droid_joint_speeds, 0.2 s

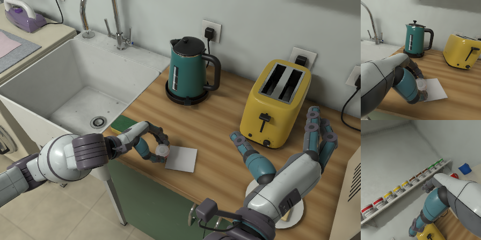R joints 75 51 15 137 35 -77 96, 646 -385 1314, 86 49 -12, 49 -78 39, 119, tips 21 -13 152, 30 130 154, 6 130 155. L joints 86 18 -45 128 17 -101 95, 709 -81 959, 33 -56 -76, -91 -41 -9, 40, tips 22 -25 153, 30 -85 154, 6 -86 154. Torso joints 280. Camera 264 -407 1721, 57 33 -75, 51 -86 0

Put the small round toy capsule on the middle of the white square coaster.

[0.00, 0.00, -0.01, 0.00, -0.01, 0.00, 0.00, 0.00, 0.000, 0.000, 0.000, 0.000, 0.000, 0.000, 0.000, 0.000, 0.000, 0.11, -0.18, -0.17, -0.24, -0.22, -0.07, 0.17, 0.79, 0.000, 0.000, 0.000, 0.000, 0.000, 0.000, 0.000, 0.000, 0.000, 0.002]
